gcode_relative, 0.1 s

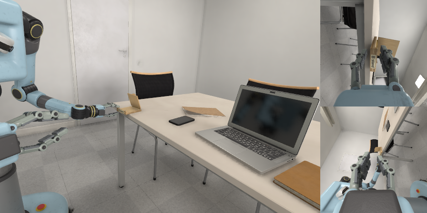R 500 -199 188, 29 96 -3, 19 -9 -98, 20. L 366 469 12, 59 80 -11, 6 10 99, 36. Camera 757 -522 341, -11 96 -27, 99 13 5

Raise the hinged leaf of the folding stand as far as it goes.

T2 G91 G1 X-0.7 Y-4.8 Z3.9 A-3.0 B2.3 C0.1 S36.2
